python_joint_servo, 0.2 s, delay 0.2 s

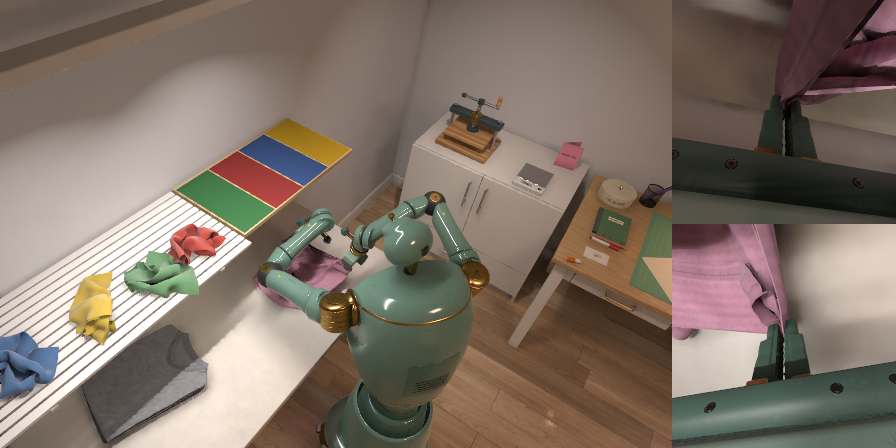R joints 120 5 -99 112 111 -86 99, 418 71 891, 21 15 -96, 57 -82 0, 4. L joints 85 32 -67 101 86 -136 -41, 633 221 889, 50 35 -79, -58 82 0, 5. Torso joints 198. Base. Camera -656 615 2302, 65 -29 -70, -33 -94 8
right.servo_j([2.087, 0.089, -1.729, 1.958, 1.936, -1.506, 1.724])
right.gripper.move(0.004)
left.servo_j([1.483, 0.565, -1.172, 1.767, 1.509, -2.366, -0.723])
left.gripper.move(0.005)
torso.move(0.198)
base.move(0.000, 0.000, 0.000)

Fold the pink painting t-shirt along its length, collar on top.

right.servo_j([2.088, 0.088, -1.730, 1.957, 1.937, -1.507, 1.725])
left.servo_j([1.482, 0.566, -1.171, 1.768, 1.507, -2.363, -0.724])
left.gripper.move(0.003)
base.move(0.023, -0.031, 0.000)
